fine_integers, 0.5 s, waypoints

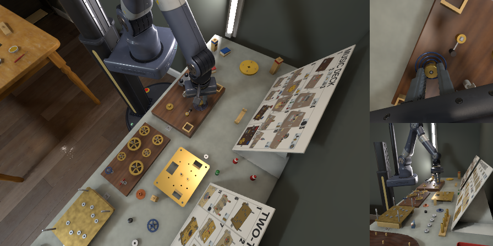R 375 -208 68, 0 -1 -100, -92 -39 0, 22. Base. Camera 470 -598 720, -18 39 -90, 96 27 -8
37457,-20842,6765,26107,-17350,41,2156,0,0,0

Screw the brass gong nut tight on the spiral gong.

37492,-20961,6727,12689,-28707,180,1680,6,-2,0
